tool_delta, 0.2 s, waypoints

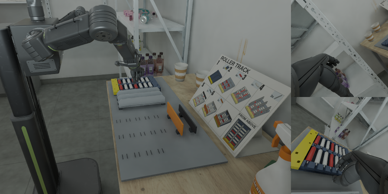R -56 444 1047, 1 100 3, 24 -3 97, 20, tips 12 23 105, 20 56 105, 5 56 105, -8 34 56, -18 33 49. L -302 261 1519, 30 95 9, -91 31 -27, 81, tips 13 10 103, 18 -89 104, 3 -90 105, -11 -90 102, -24 -88 86. Base. Camera 541, 0 46 89, 100 0 0

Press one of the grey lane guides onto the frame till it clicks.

R490490498501500483499t500500500i500500500r500500500l501500501 L501500499500500500500t500500500 B500500500
